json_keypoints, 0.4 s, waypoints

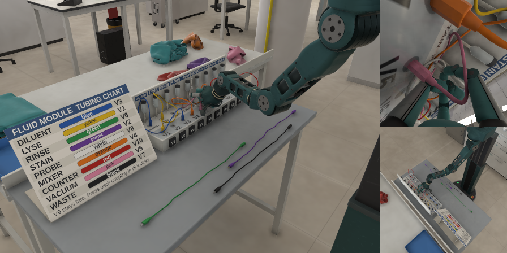R 705 -149 969, 93 -5 -36, 36 1 93, 14, tips 0 30 107, 8 4 148, -7 4 148. Base. Camera -168 782 1625, 59 -60 -54, -72 -69 0
{"arm": {"points": [592.8, -142.3, 1011.8, 698.4, -149.0, 952.7, 710.7, -148.6, 984.6], "thumb": [0.0, 29.7, 106.7], "index": [7.5, 4.3, 148.3], "middle": [-6.8, 3.9, 148.3]}, "base": [0.0, 0.0, 0.000]}

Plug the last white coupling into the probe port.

{"arm": {"points": [592.5, -142.6, 1000.6, 695.4, -149.1, 937.1, 708.9, -148.8, 967.7], "thumb": [0.0, 29.6, 106.8], "index": [-6.6, -3.2, 138.0], "middle": [7.4, -3.6, 138.0]}}
